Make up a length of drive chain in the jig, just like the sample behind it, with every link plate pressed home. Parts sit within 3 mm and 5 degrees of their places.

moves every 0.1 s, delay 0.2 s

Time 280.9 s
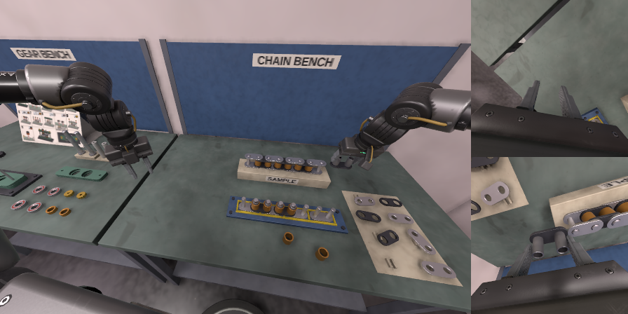C540 R600602360507592539401500516066e628524283 L418598347500600500586500550039e370514311

R467502468499499500500e496491500
R466503470e493492504
R465502469e491492507
R466503468e487492509
R466503468e484491511
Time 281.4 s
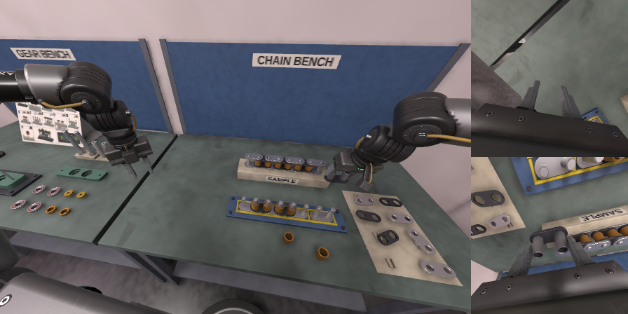C541 R586602345506592539401500515066e627520283 L418598347500600500586500550039e370514311

R466504469e481492514
R468505472e479493516
R474510478e480498517
R481515485e483503515
R490516492e489507512
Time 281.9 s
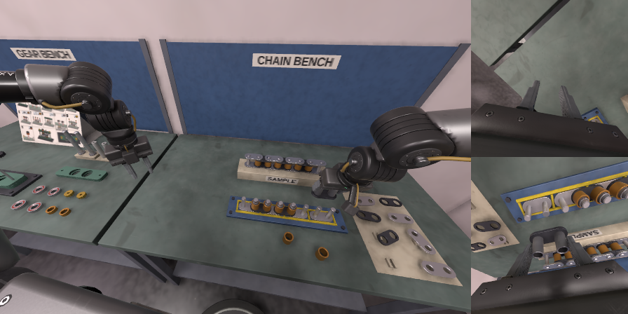C540 R569605331506592539401500515066e618517290 L418598347500600500586500551039e370514311

R496514496
R499510499
R499507499
hold
hold
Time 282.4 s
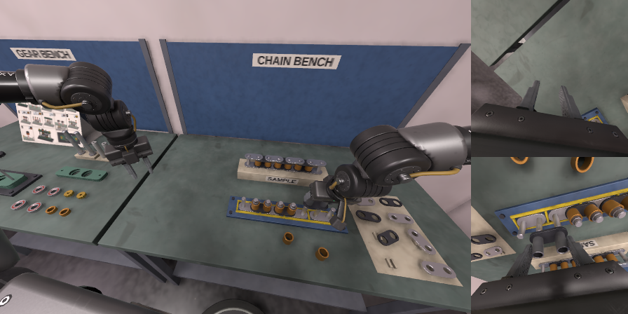C540 R565612328506592539401500515066e614520294 L418598347500600500586500550039e370514311

hold
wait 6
R500500500
R500501499
R500503499
R499503500
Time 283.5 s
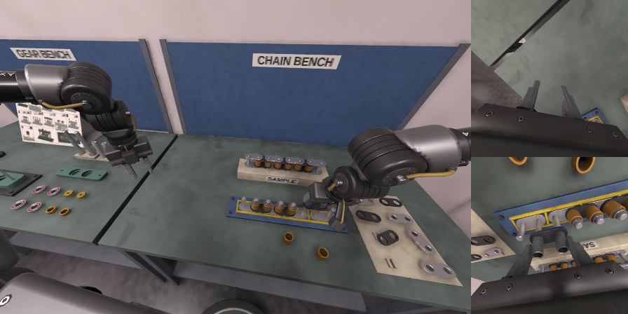C540 R565612327506592539401500515066e614521294 L418598347500600500586500551039e370514311

R499503500
R499503500
R500504500
R500504500
R500504500
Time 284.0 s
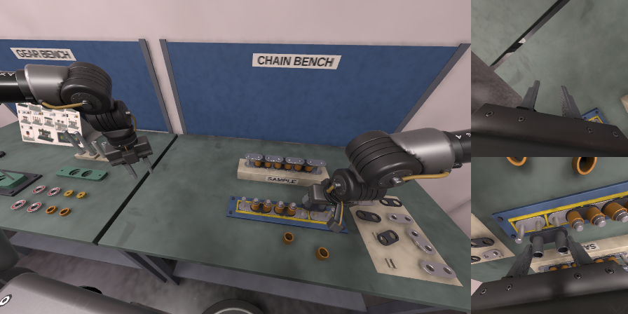C541 R565614328506592539401500515066e614522295 L418598347500600500586500551039e370514311

R499503500
R499502500
hold
R500500499
hold
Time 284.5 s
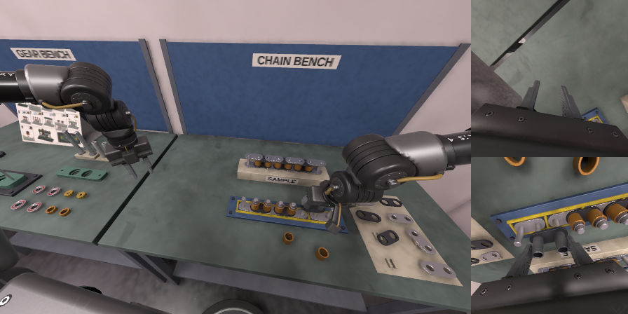C541 R565616328506592539401500515066e614524296 L418598347500600500586500551039e370514311

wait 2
R500501500
R500503500
R500507500
R500510500
R500511500
R500511500
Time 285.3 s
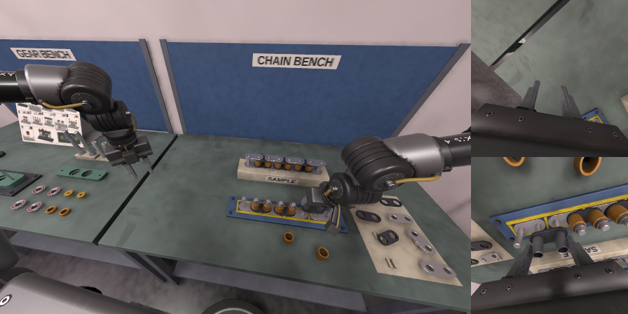C540 R565618328506592539401500515066e614526297 L418598347500600500586500550039e370514311

R500511499
R500512499
R500511500
R500510500
R500506500
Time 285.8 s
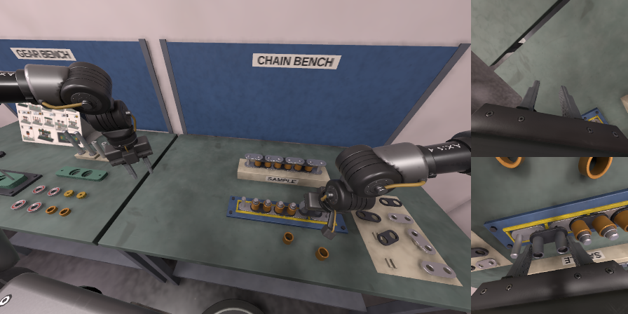C541 R565625328506592539401500515066e614532299 L418598347500600500586500550039e370514311

R500504499
hold
R500500500
hold
hold
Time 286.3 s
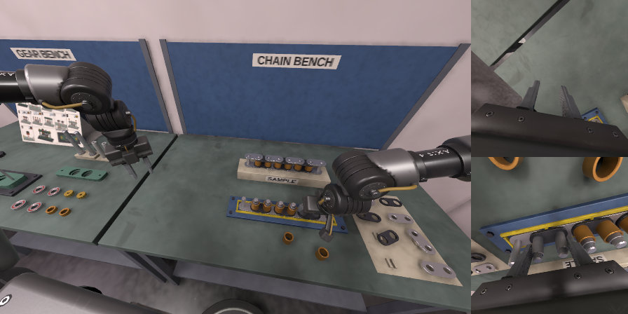C540 R565627328506592539401500515066e614534299 L418598347500600500586500551039e370514311

R500501500500501500514
R500501500500501500506
R500501500500500500500
hold
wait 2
R500495500
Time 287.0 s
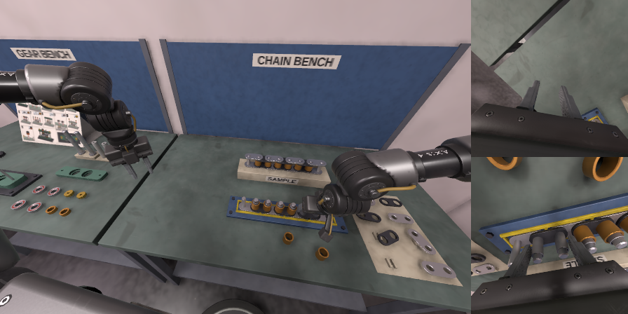C540 R565628328506592539401500515072e614534299 L418598347500600500586500551039e370514311

R500489500e500488497
R500480500e500480495
R500475499500499500500e501477493
R499474499500497500500
R498479498499494500503
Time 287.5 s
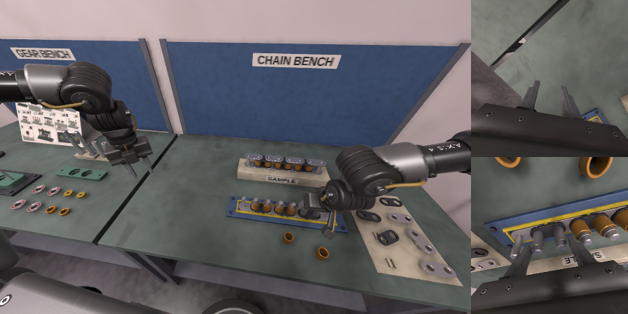C541 R565621328506592539401500515072e614527297 L418598347500600500586500550039e370514311

R496486498498489500500
R495491497498485500494
R494495496498483499500
R494496495498483499491
R494496495498483500500
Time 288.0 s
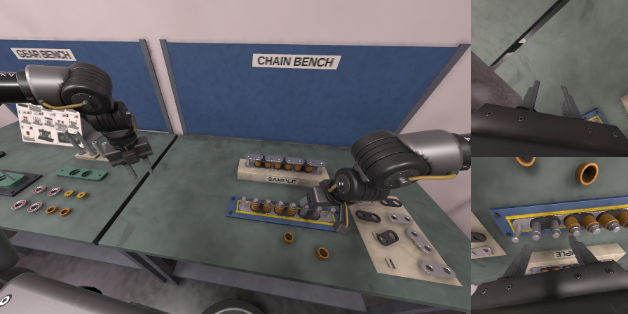C540 R562614326498593537400501492066e618524293 L418598347500600500586500551039e370514311

R494496496498483500500
R494497496498483500500
R495497496498483500496
R495496496498483500500
R494496495498483500500e505498494
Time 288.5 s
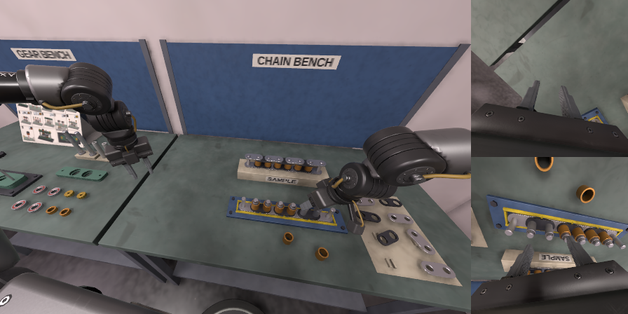C540 R560612324489594532406501465062e623525289 L418598347500600500586500551039e370514311

R494497495499483499500
R494498495499483499497
R493499494499482500500
R492501493499482500500
R492503491499483500500
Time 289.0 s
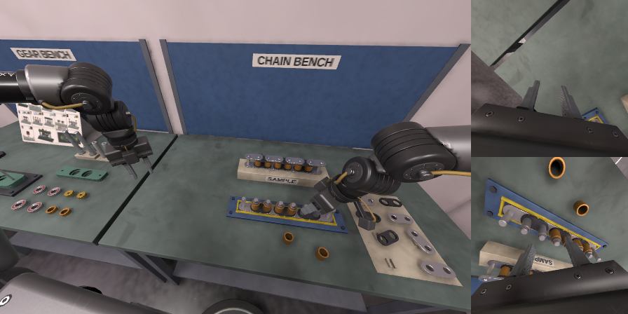C540 R557611322481595525421500438059e625525287 L418598347500600500586500551039e370514311

R491503490499483499497
R490503491500483499500
R490504491500483499500
R491504491500483500500
R491504491499483500497
